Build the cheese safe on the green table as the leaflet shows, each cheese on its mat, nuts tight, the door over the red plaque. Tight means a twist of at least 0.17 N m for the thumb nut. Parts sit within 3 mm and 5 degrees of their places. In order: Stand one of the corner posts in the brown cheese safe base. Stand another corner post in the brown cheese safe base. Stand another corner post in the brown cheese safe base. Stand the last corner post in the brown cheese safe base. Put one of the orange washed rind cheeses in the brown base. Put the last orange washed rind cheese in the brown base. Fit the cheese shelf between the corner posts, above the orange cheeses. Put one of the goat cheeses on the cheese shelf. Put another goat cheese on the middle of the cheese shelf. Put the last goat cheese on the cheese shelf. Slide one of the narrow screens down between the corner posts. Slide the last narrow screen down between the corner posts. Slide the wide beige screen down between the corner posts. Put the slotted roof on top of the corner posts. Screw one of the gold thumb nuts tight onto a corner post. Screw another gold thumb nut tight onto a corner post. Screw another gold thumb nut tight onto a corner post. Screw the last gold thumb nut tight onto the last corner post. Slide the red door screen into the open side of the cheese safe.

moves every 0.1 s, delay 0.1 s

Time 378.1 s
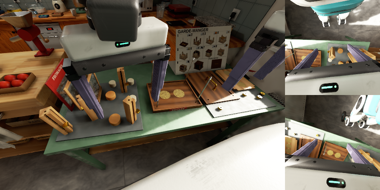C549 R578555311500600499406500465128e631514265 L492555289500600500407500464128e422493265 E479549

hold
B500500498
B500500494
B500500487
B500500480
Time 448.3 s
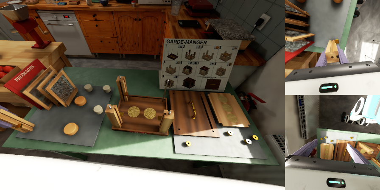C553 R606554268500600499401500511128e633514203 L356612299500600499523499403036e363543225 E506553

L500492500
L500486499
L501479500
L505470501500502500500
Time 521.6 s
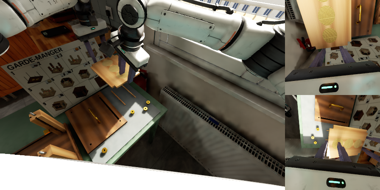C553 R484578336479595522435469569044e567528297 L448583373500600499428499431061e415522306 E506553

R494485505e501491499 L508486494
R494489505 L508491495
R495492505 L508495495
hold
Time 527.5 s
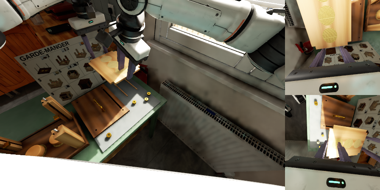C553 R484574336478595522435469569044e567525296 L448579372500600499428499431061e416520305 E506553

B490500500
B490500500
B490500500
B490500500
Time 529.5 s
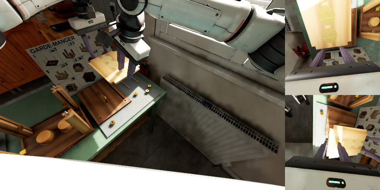C553 R484574336478595522435469569044e567525297 L448579372500600499428499431061e416520306 E506553

B496500500
B494500500
B493500500
B492500500
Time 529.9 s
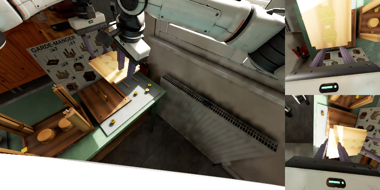C553 R484574336478595522435469569044e567525297 L448579372500600499428499431061e416520306 E506553

B492500500
B491500500
B491500500
B490500500
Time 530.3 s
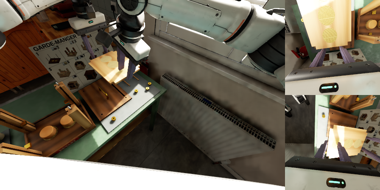C553 R484574336478595522435469569044e567525297 L448579372500600499428499431061e416520306 E506553

B490500500
B490500500
B490500500
B490500500
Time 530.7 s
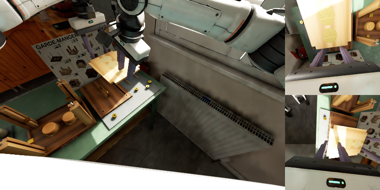C553 R484574336478595522435469569044e567525297 L448579372500600499428499431061e416520306 E506553

B490500500
B490500500
B491500500
B492500500
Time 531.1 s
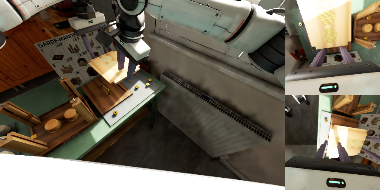C553 R484574336478595522435469569044e567525297 L448579372500600499428499431061e416520306 E506553

B494500500
B495500500
B495500500
hold
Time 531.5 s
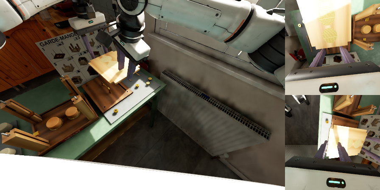C553 R484574336478595522435469569044e567525297 L448579372500600499428499431061e416520306 E506553

B498500500
hold
B498500500
B496500500
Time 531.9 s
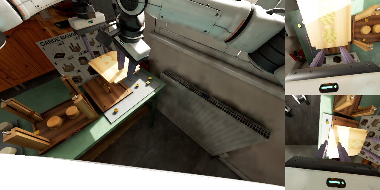C553 R484574336478595522435469569044e567525297 L448579372500600499428499431061e416520306 E506553

B494500500
B492500500
B491500500
B491500500
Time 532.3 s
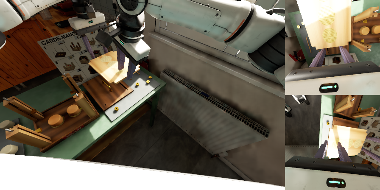C553 R484574336478595522435469569044e567525297 L448579372500600499428499431061e416520306 E506553

B493500500
B494500500
hold
B499500502
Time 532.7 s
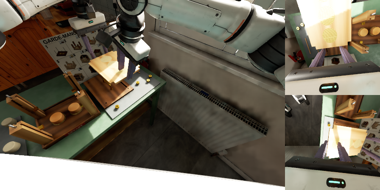C553 R484574336478595522435469569044e567525297 L448579373500600499428499431061e416520306 E506553

B500500509
B500500520
R493497505 L507499495 B500500532
B500500542
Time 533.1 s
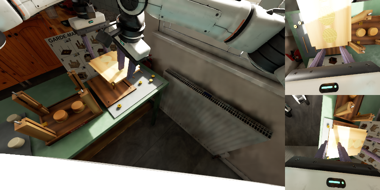C553 R483574336478595522435469569044e567525297 L447579372500600499428499431061e416520306 E506553

L507499495 B500500551
L507499495 B500500559
R494498505 B500500565
L507499494 B500500571
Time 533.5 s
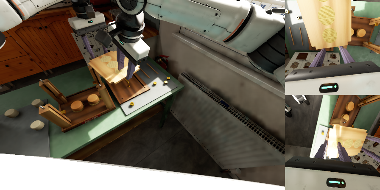C553 R483574336479595522435469569044e567525297 L447579372500600499428499431061e416520306 E506553

B500500575
B500500577
L508499495 B500500577
B500500577
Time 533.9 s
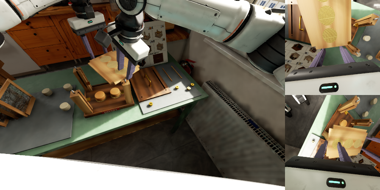C553 R483574336479595522435469569044e567525297 L447579372500600499428499431061e415520306 E506553

B500500574
B500500569
B500500563
B500500556
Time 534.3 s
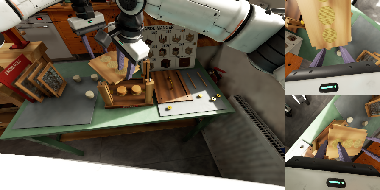C553 R483574336479595522435469569044e567525297 L447579372500600499428500431061e415520306 E506553

B500500548
L509500495 B500500538
B500500528
L510499496 B500500517
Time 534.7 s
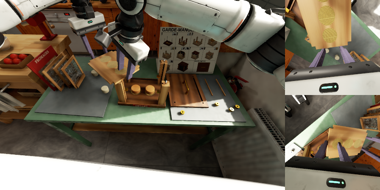C553 R483574336479595522435469569044e567525297 L447579372500600499428500431061e415520306 E506553

R497498506 L511499496 B501500507
B510500501
B524500499
B539500499
